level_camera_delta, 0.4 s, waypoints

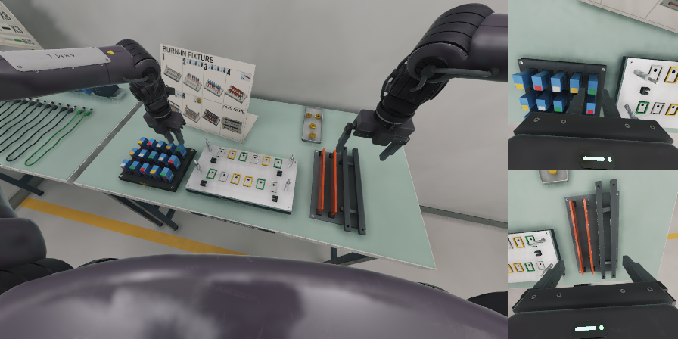R 301 401 318, 0 100 0, 97 0 -24, 110. L -286 496 445, 0 100 0, 97 0 -24, 31. Base. Camera 602, 0 84 54, 100 0 0

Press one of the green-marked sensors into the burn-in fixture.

R500500499 L499505499
